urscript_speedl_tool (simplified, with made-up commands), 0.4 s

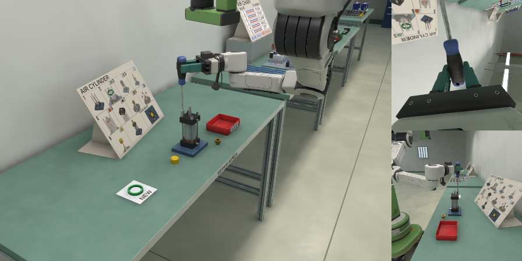R -47 347 1189, -92 0 -40, 40 1 -92, 33. Base. Camera 684, 0 45 89, 100 -1 0

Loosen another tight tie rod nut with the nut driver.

speedl(in_tool([-0.002, -0.001, -0.001, 0.08, -0.01, 0.01]), a=5)
rq_move(253)
set_base([0.000, 0.000, 0.000])
